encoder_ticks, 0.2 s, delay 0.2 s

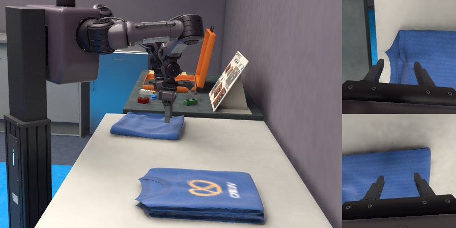R joints 101 38 -118 107 -67 2 26, 445 -168 874, 0 0 -100, -75 -66 0, 66. L joints 99 8 -121 74 -53 9 111, 587 7 882, 18 -12 -98, -75 -66 -6, 66. Torso joints 731. Base. Camera -813 -1567 1387, 65 72 -26, 75 -66 4
3199,2485,703,3270,1284,2070,2344,66,3180,2144,677,2888,1441,2156,3306,66,731,0,0,2048

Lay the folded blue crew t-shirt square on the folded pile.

3189,2363,728,3103,1270,2138,2313,66,3231,2237,667,3045,1386,2167,3335,66,730,0,0,2048
